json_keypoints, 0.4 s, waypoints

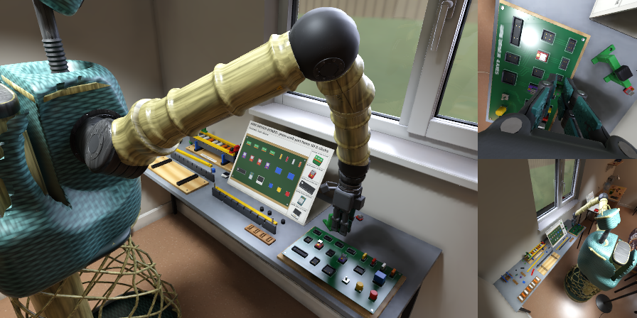R 585 -578 835, -2 1 -100, 100 3 -2, 14. Base. Camera -218 -926 1515, 62 63 -47, 71 -71 -1
{"arm": {"points": [587.3, -579.2, 955.4, 568.4, -578.5, 835.7, 602.4, -577.6, 835.1]}, "base": [0.0, 0.0, 0.000]}

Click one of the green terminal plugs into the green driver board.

{"arm": {"points": [590.6, -586.1, 922.1, 578.9, -585.5, 802.2, 598.9, -585.6, 801.9]}}
